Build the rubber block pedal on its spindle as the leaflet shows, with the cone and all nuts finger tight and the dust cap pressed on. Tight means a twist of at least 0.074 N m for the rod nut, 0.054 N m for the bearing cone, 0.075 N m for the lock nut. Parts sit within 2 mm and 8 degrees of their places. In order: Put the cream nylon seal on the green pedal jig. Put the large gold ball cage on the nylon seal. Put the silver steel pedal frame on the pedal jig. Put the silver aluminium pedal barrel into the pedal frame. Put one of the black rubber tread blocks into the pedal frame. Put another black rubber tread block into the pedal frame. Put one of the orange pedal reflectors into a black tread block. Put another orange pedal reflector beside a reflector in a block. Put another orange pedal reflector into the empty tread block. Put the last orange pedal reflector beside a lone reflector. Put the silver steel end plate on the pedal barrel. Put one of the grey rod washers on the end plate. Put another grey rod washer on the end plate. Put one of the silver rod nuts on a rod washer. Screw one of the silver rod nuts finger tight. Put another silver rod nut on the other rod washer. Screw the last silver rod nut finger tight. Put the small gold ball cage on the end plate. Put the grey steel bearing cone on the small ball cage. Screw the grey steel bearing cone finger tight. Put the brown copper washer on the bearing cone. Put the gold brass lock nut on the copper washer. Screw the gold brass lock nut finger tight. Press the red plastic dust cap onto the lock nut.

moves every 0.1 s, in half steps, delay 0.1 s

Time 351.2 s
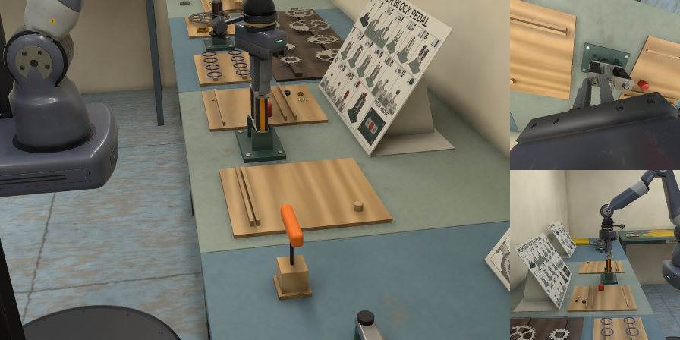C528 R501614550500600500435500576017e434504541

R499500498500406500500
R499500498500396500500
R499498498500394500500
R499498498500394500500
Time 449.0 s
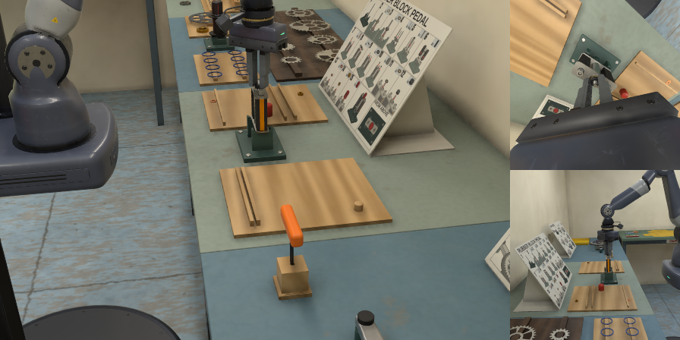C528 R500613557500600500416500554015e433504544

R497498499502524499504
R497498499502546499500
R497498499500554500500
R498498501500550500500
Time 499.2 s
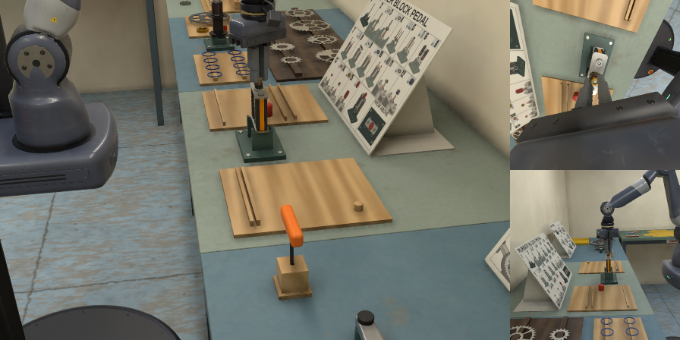C528 R500610557500600500422500438012e432504544

R499504498502602499500
R499504498502602499500
R499504498500602500500
R499504498500600500500
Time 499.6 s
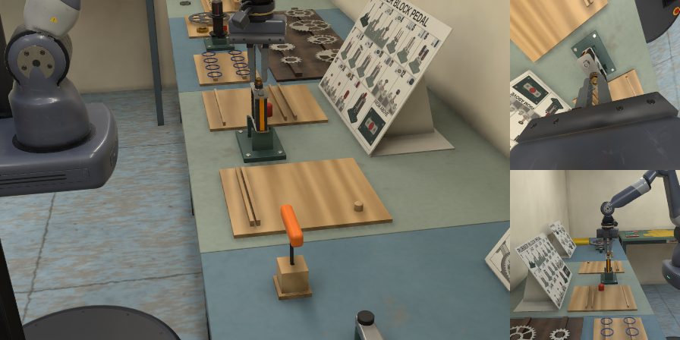C528 R500610557500600500402500519012e431504544

R499504498500602500500
R499504498500600500500
R499504498500582500500
R497504499500558500500
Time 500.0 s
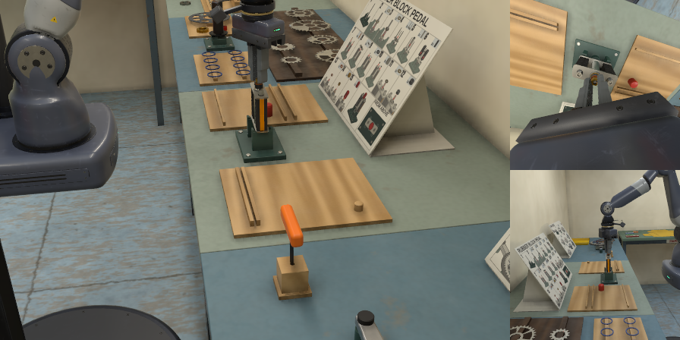C528 R500610557500600500440500580012e431504544

R497504499500530500500
R497504499500510500500
hold
hold
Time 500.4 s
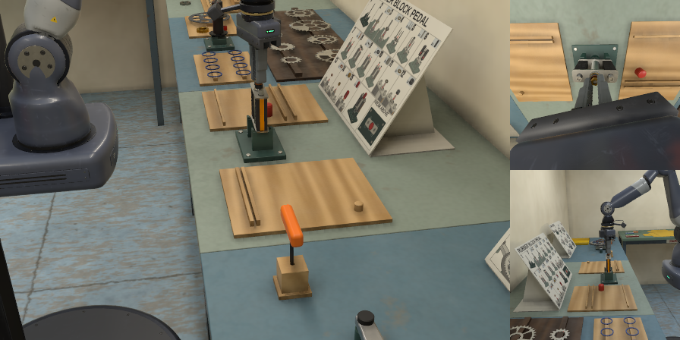C528 R500610557500600500457500590012e431504544

hold
R499502498
R499500498500500500508
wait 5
R499500498500496500500
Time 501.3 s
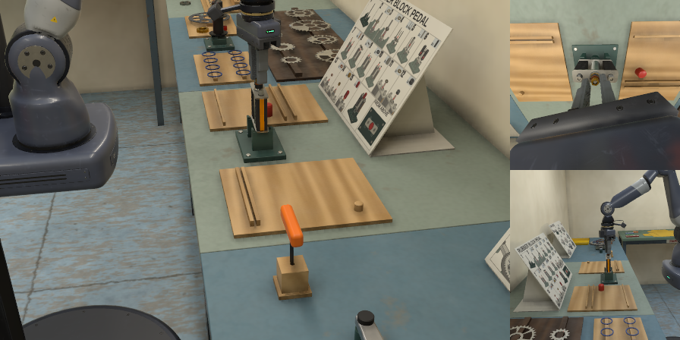C528 R500611557500600500457500590020e431504544

R499500498500478500500
R499498498500454500500
R497498499500426500500
R497500499500406500500
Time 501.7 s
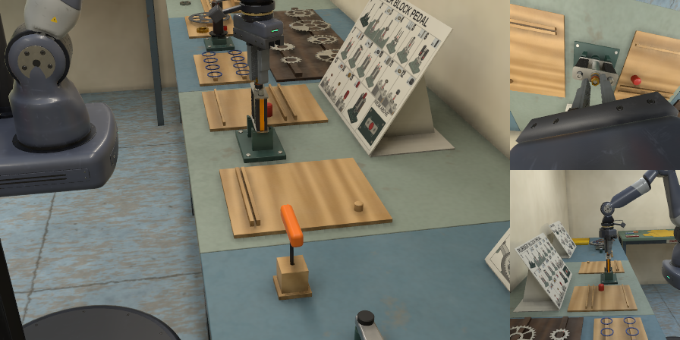C528 R500611557500600500442500581020e431504544

R499500498500396500500
R499500498500394500500
R500498500501396502500
R500498500501394502500
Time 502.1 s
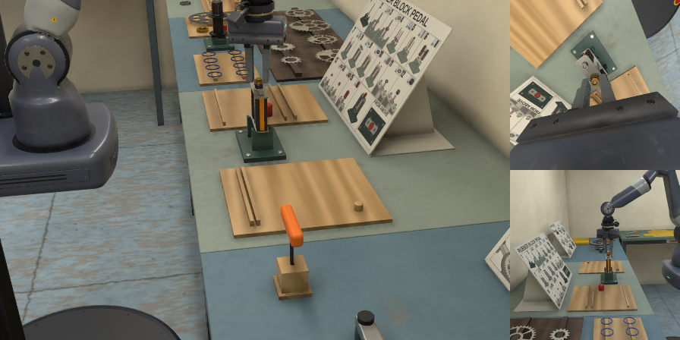C528 R500611557500600500400500509020e431504544

R499500498500394500500
R497500499500396500500
R497498499500396500500
R499498498500394500500
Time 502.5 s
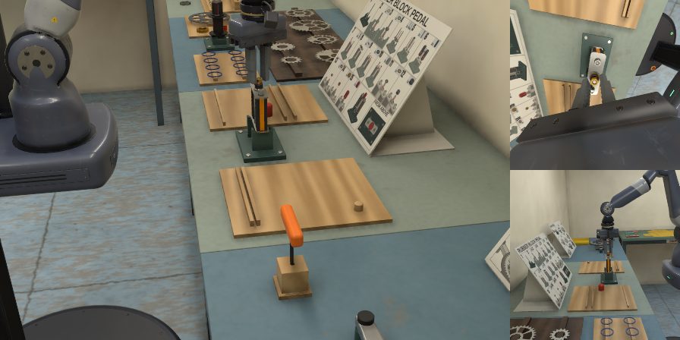C528 R500611557500600500424500435020e432504544

R499498498500394500500
R499500498500394500500
R499500498500394500500
R499498498500396500500
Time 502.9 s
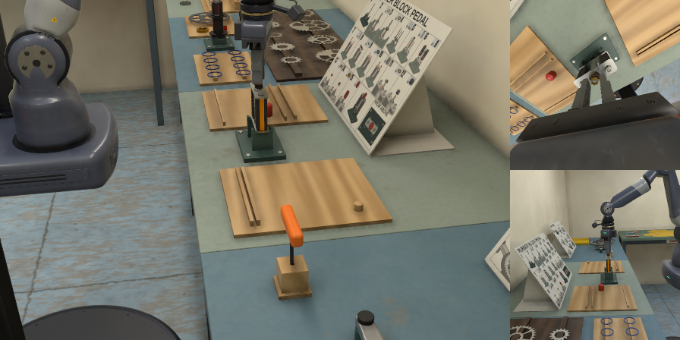C528 R500611557500600500495500400020e431504544

R499498498500396500500
R499500498500396500500
R500500500500394500500
R498500501500396500500
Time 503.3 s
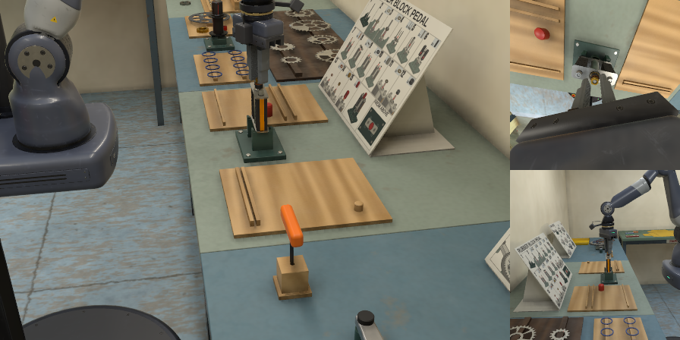C528 R500610557500600500561500421020e431504544

R497498499500394500500
R499498498500394500500
R499500498500394500500
R499500498500396500500
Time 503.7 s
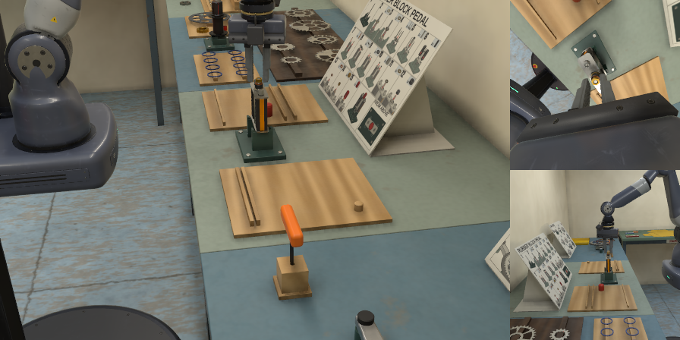C528 R500610557500600500600500499020e431504544

R499498498500396500500
R499498498500398500500
R500498500500416500500
R500500500500440500500
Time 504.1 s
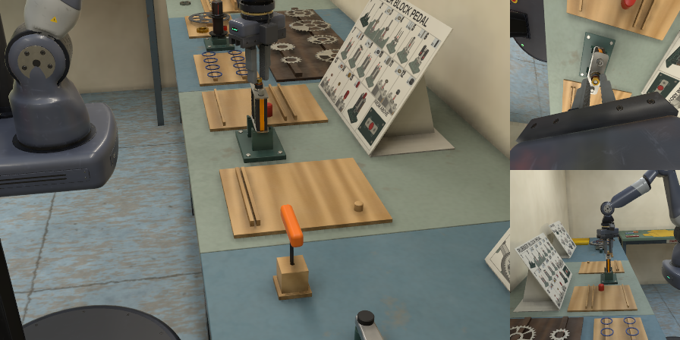C528 R500610557500600500578500563020e431504544

R500500500500468500500
hold
hold
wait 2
R499498498500500500496
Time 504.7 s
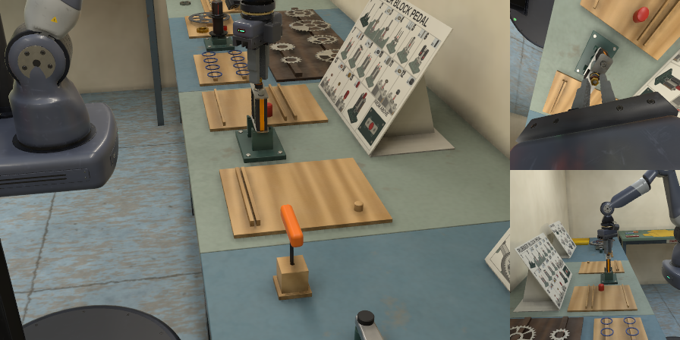C528 R500610557500600500557500582020e432504544

hold
R499500498500500500496
hold
R499500498500500500497
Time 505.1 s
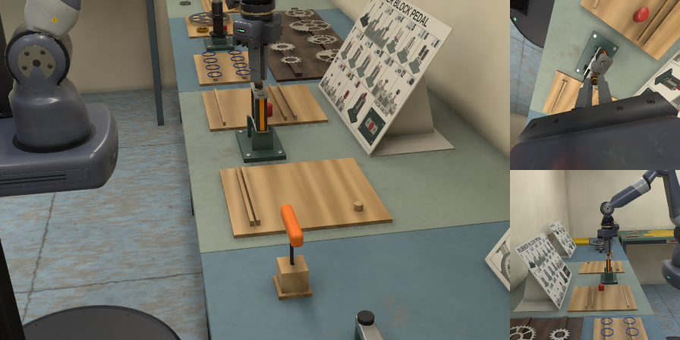C528 R500610557500600500557500582013e432504544

hold
R499500498500500500497
R499500498500500500497
R499500498500500500497
R499500498500500500497
R499500498500514500497
R499500498500534500497
R499500498500560500497
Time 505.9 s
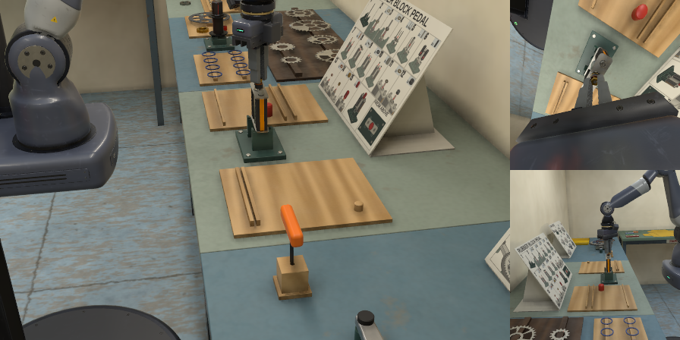C528 R500610557500600500563500578012e432504544

R499500498500586500497
R499500498500600500497
R499500498500606500497
R499502498500606500497
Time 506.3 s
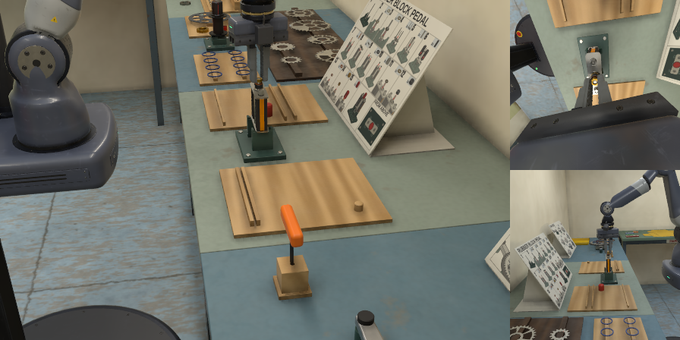C528 R500610557500600500597500523012e432504544

R499502498500604500497
R499502498500606500497
R499502498500606500497
R497502499500606500497
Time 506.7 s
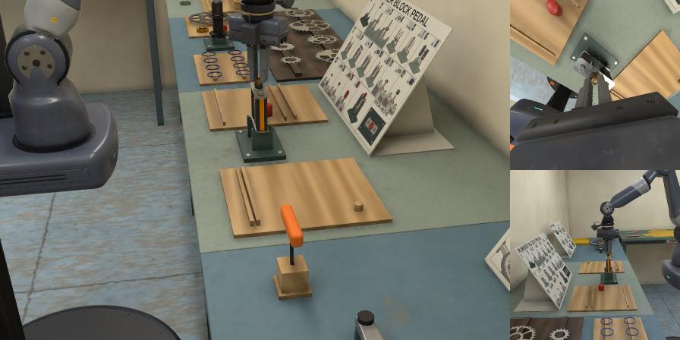C528 R500610557500600500584500445012e432504544

R497500499500604500497
R497500499500606500505
R497500499500606500500
R497500499500604500500
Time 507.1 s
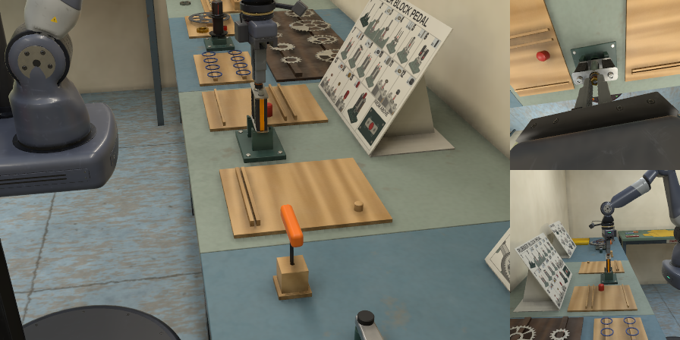C528 R500610557500600500528500404012e431504544

R496502498501606502500
R496502498501606502500
R496500498500606500500
R496500498500604500500
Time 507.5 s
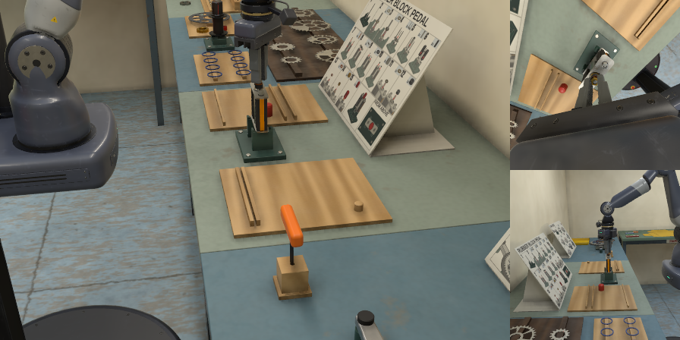C528 R500610557500600500450500413012e431504544

R496500498500604500500
R497500499501606502500
R497500499501606502500
R497500499500606500500
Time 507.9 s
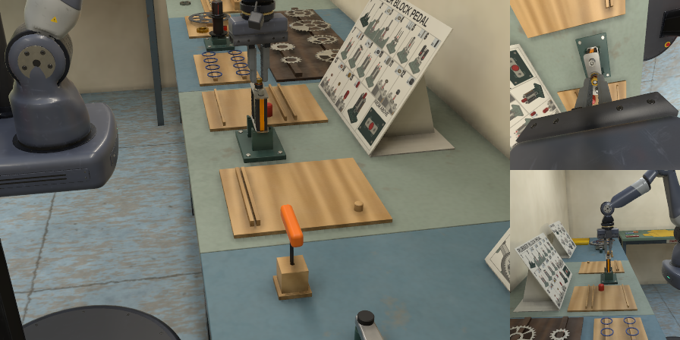C528 R500611557500600500403500475012e431504544

R497500499500606500500
R497500499500606500500
R497502499500606500500
R497502499500592500500
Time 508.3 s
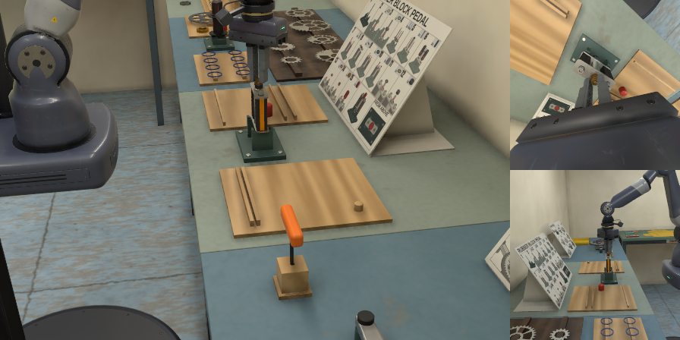C528 R500611557500600500421500561012e431504544

R497502499500572500500
R497502499500546500500
R497502499501520502500
hold
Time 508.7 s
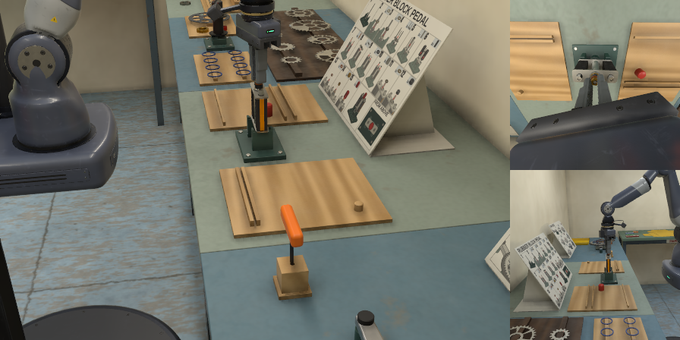C528 R500611557501600500457500590012e431504544

hold
hold
R497504499500498500514
R497504499500498500508
R500502500
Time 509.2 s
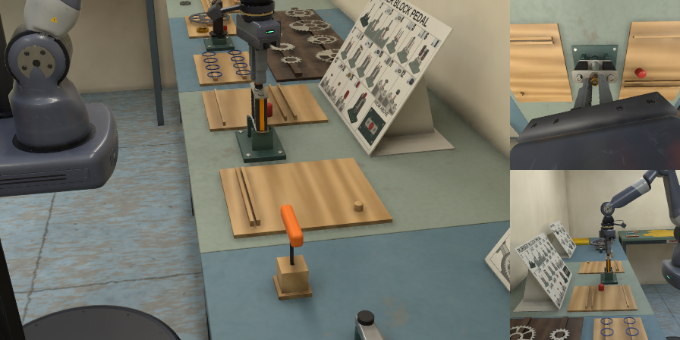C528 R500611557500600500458500591014e431504544

R500498500500500500500
hold
hold
R499500498500496500500
R499500498500478500500
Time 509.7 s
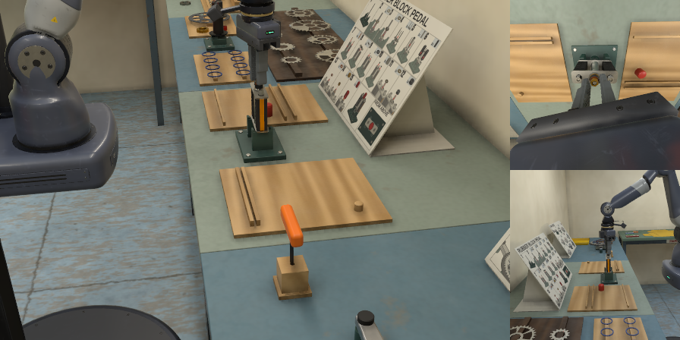C528 R500611557500600500458500591020e432504544

R498498497500454500500
R498498497500426500500
R499498498500406500500
R499498498500396500500
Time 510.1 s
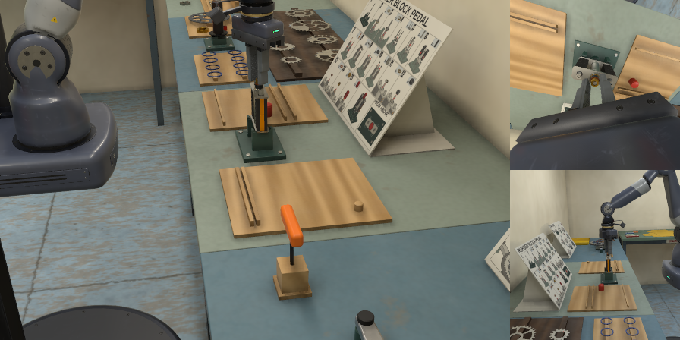C528 R499611557500600500430500571020e432504544

R499498498500394500500
R499498498500396500500
R499498498500394500500
R499500498501394502500
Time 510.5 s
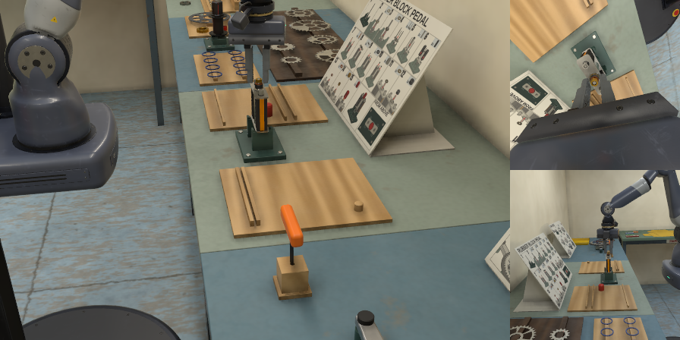C528 R499611557500600500400500500020e431504544

R499500498501394502500
R500500500500394500500
R500498500500394500500
R499498498500396500500
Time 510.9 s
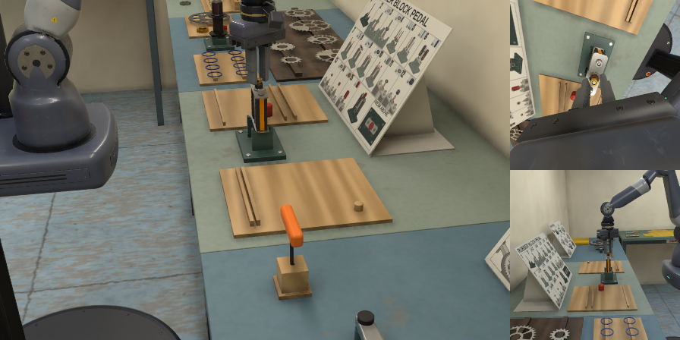C528 R499611557500600500432500427020e432504544

R501500497500394500500
R499500498500394500500
R499498498500396500500
R499498498500396500500
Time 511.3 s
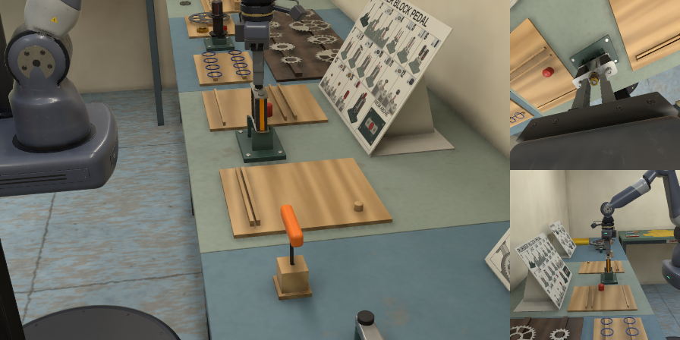C528 R500611557500600500505500400020e432504544

R497498499500394500500
R498500501500394500500
R500500500500396500500
R500500500500394500500
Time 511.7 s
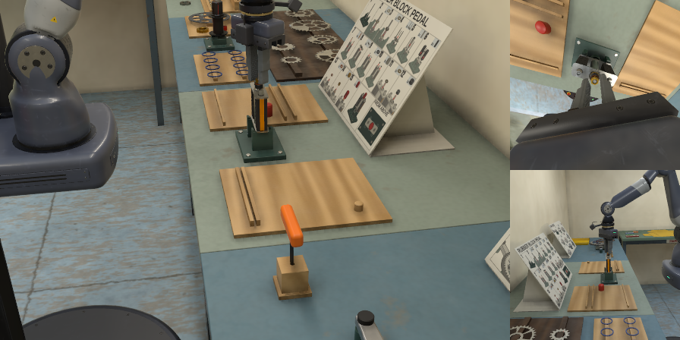C528 R499611557500600500575500434020e431504544

R499500498500394500500
R499498498500392500500
R499498498500394500500
R499498498500394500500
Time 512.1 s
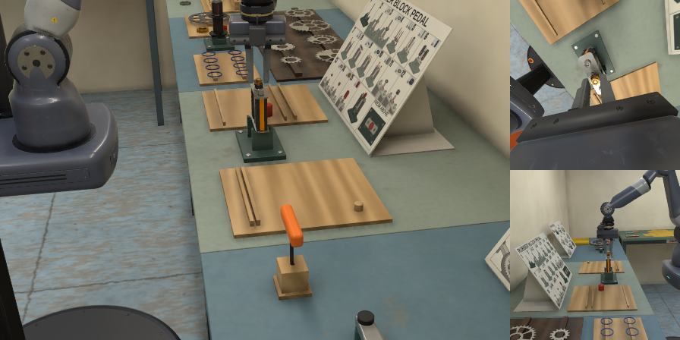C528 R500611557500600500600500509020e432504544

R499498498500400500500
R499500498500416500500
R499500498500440500500
R499500498500468500500
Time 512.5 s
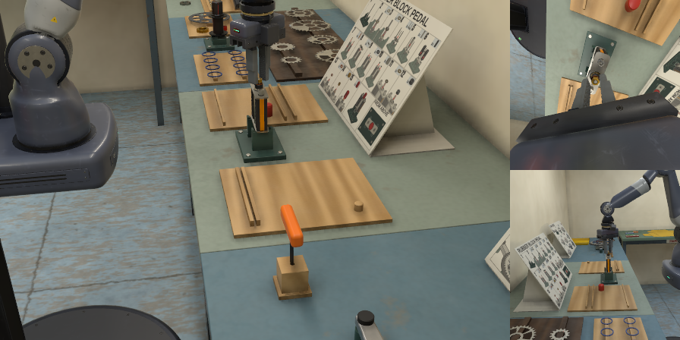C528 R500611557500600500568500573020e432504544

hold
hold
R499498498500500500496
hold
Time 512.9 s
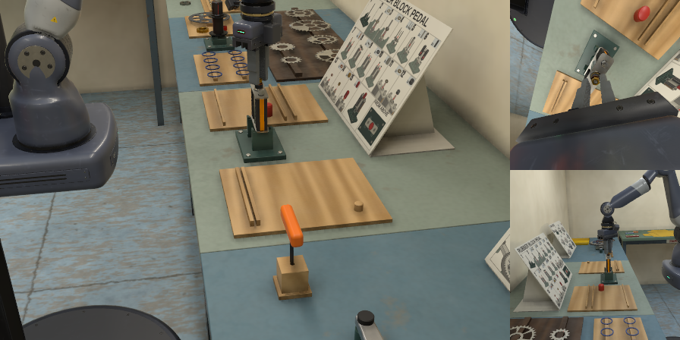C528 R500611557500600500557500582020e432504544

R500498500500500500496
hold
R498500497500500500497
hold
R498500497500500500497
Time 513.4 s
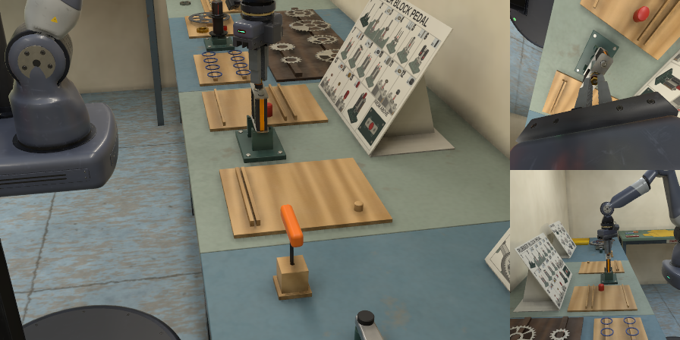C528 R500611557500600500557500582012e432504544

R498500497500500500497
R498500497500504500497
R498500497500524500497
R498500497500546500497
R497500499500574500497
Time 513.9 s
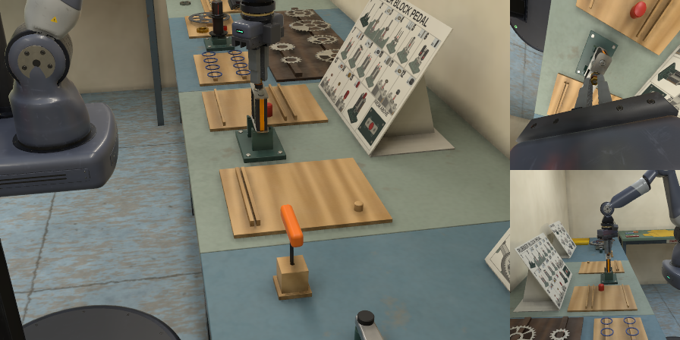C528 R500611557500600500566500575012e432504544

R497500499500596500497
R497498499500604500497
R496498498500604500497
R496498498500604500497
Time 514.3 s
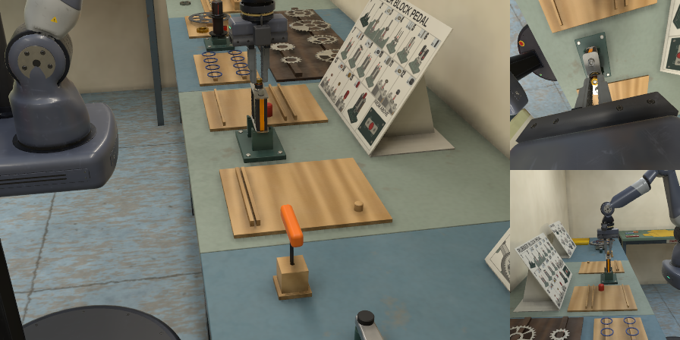C528 R500611557500600500599500513012e431504544

R496498498501606502497
R496498498501606502497
R499498498500606500497
R497498499498606501497
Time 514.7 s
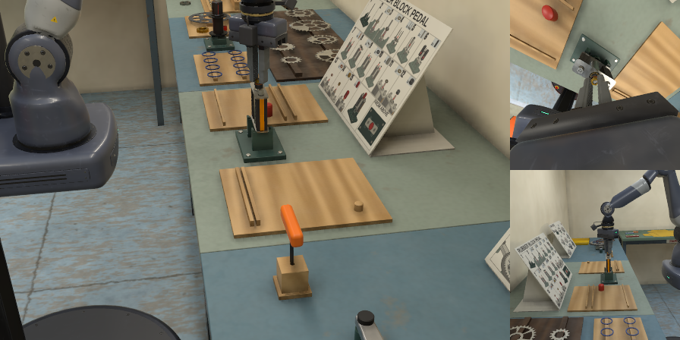C528 R500611557500600500578500437012e431504544

R497498499501604502497
R498498497500606500497
R498498497500606500497
R498498497500604500497
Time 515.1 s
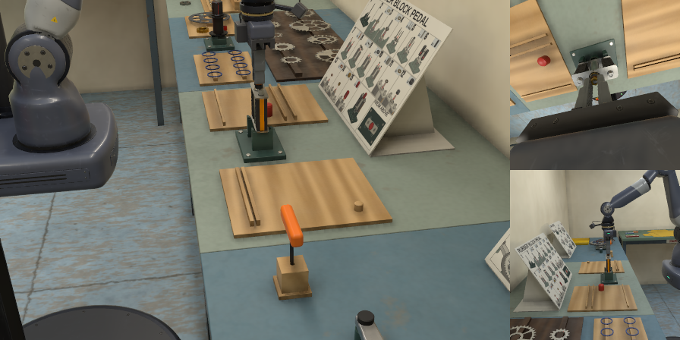C528 R500611557500600500509500400012e431504544

R499498498500606500505
R499498498500606500500
R499498498500604500500
R498498497500606500500
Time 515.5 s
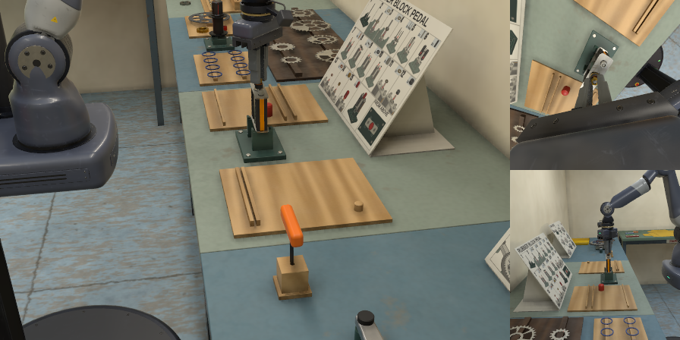C528 R500611557500600500442500418012e432504544

R498498497500606500500
R498500497500606500500
R497500495500606500500
R498500497500606500500
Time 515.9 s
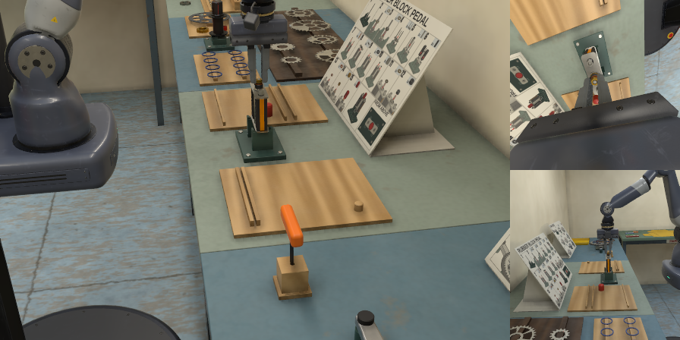C528 R500611557500600501400500496012e432504544

R498500497498604501500
R498500497498604501500
R498500497500600500500
R495500496500584500500
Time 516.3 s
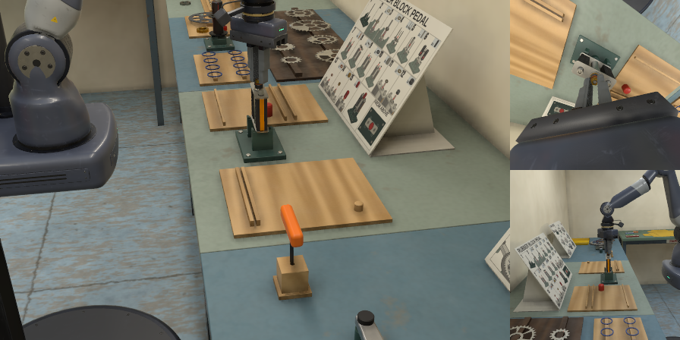C528 R500611557500600500427500568012e432504544

R495500496498562501500
R495500496498532501500
hold
hold
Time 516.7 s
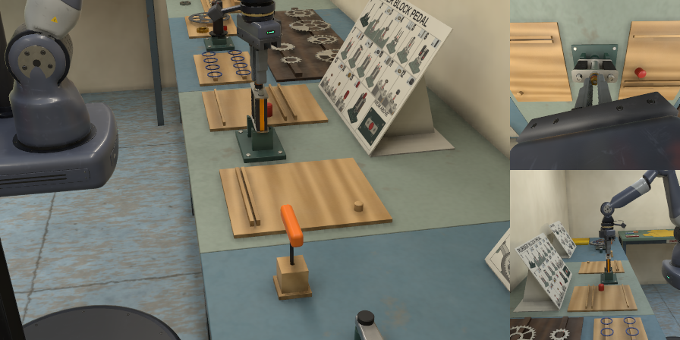C528 R500611557500600500458500591012e431504544

hold
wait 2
R495500496498500501514
R495500496498500501508
R497498499500498500500
